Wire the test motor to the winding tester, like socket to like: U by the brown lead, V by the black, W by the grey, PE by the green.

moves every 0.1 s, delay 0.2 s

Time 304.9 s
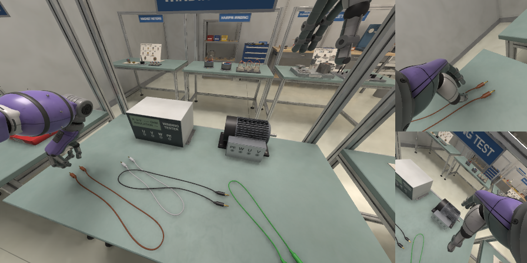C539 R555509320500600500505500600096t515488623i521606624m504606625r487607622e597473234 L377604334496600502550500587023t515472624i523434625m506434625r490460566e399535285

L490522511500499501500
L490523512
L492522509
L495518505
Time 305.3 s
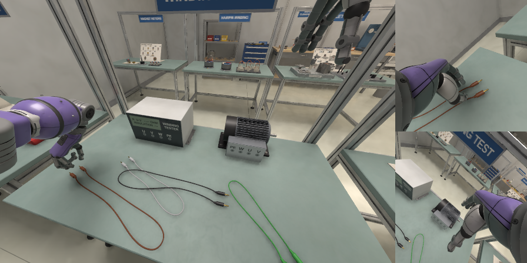C539 R555509320500600500505500600096t515488623i521606624m504606625r487607622e597473234 L373611338496600502549500587023t515472624i523434625m506434625r490460566e405540289

L498511503e528521511
L499504501e516511506
hold
hold
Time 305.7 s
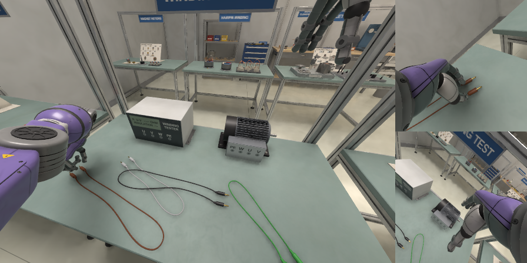C539 R555509320500600500505500600096t515488623i521606624m504606625r487607622e597473234 L372618340496600502549500587023t515472624i523434625m506434625r490460566e418551295

L500501500
hold
hold
L500490500e482484494
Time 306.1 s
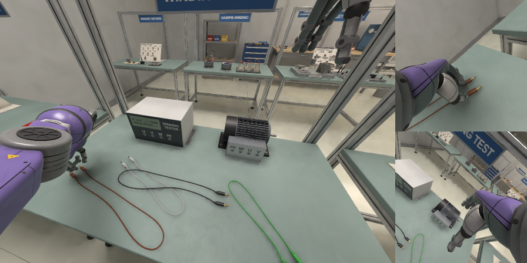C539 R555509320500600500505500600096t515488623i521606624m504606625r487607622e597473234 L371618340495600502549500587023t515472624i523434625m506434625r490460566e419552296

L501479500e470472490
L506469496
L514465493
L525474489
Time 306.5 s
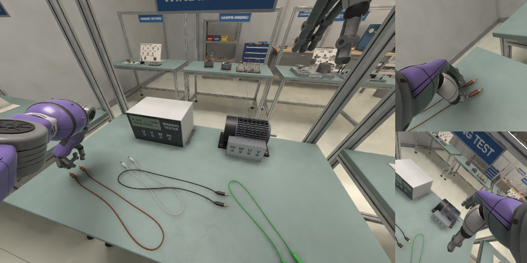C539 R555509320500600500505500600096t515488623i521606624m504606625r487607622e597473234 L372612340495600502549500587023t515472624i523434625m506434625r490460566e412545293

L534490485
L532500485
L523503489
L514503494
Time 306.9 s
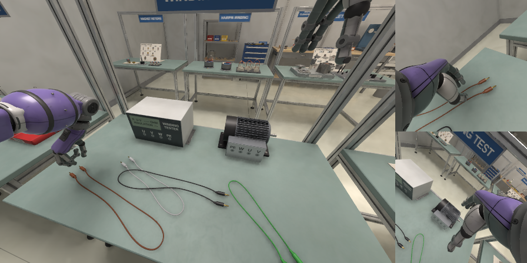C539 R555509319500600500505500600096t515488623i521606624m504606625r487607622e597473234 L384603335495600503549500587023t515472624i523434625m506434625r490460566e399534285

hold
hold
hold
B500503500
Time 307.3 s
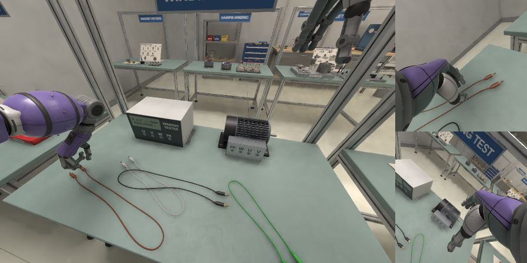C539 R555509319500600500505500600096t515488623i521606624m504606625r487607622e597473234 L388604332495600503549500587023t515472624i523434625m506434625r490460566e397534283

B502509500
B504517501
B505522501
B505521501
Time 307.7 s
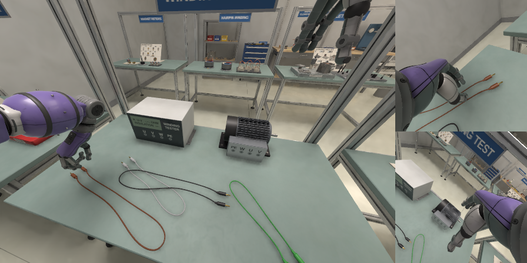C539 R555509319500600500505500600096t515488623i521606624m504606625r487607622e597474234 L388603332495600503549500587023t515472624i523434625m506434625r490460566e398534284

B504515501
hold
hold
hold
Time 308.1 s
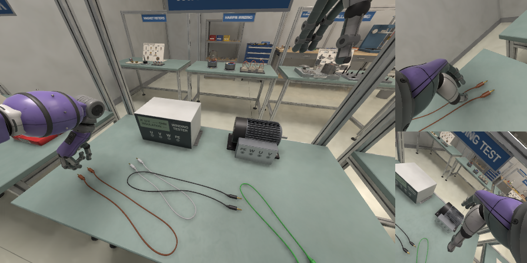C539 R555509319501600500505500600096t515488623i521606624m504606625r487607622e598473233 L389604332496600502549500587023t515472624i523434625m506434625r490460566e399534283

hold
hold
hold
hold
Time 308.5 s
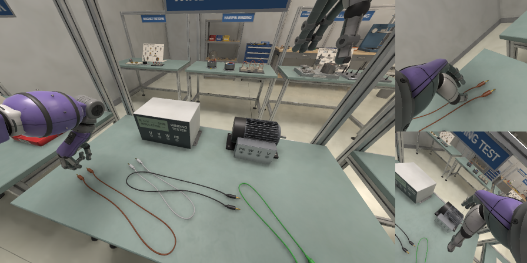C539 R555509319500600500505500600096t515488623i521606624m504606625r487607622e597473234 L388604332495600503549500587023t515472624i523434625m506434625r490460566e397534283

hold
hold
hold
hold
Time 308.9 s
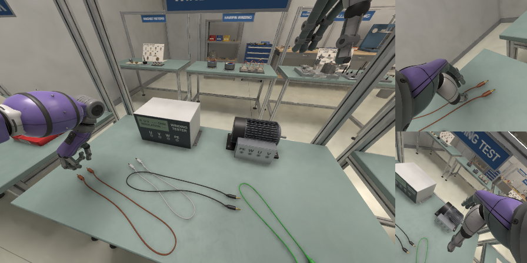C539 R555509319500600500505500600096t515488623i521606624m504606625r487607622e596473234 L388604332495600503549500587023t515472624i523434625m506434625r490460566e397534283

hold
hold
L495508504
L490517508
L489522510
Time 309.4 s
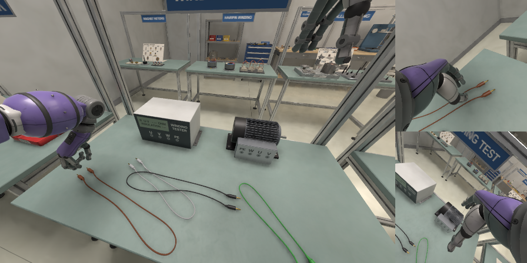C539 R555509319500600500505500600096t515488623i521606624m504606625r487607622e597473234 L388604333495600503549500587023t515472624i523434625m506434625r490460566e397534284

L489523510
L489525509
L491526507
L495522504
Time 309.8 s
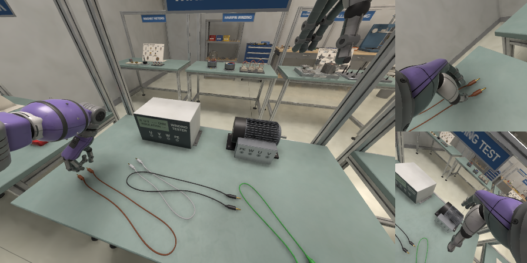C539 R555509319500600500505500600096t515488623i521606624m504606625r487607622e597473234 L383614337496600502549500587023t515472624i523434625m506434625r490460566e403540288

L499517502
L500509501
L500503500
hold
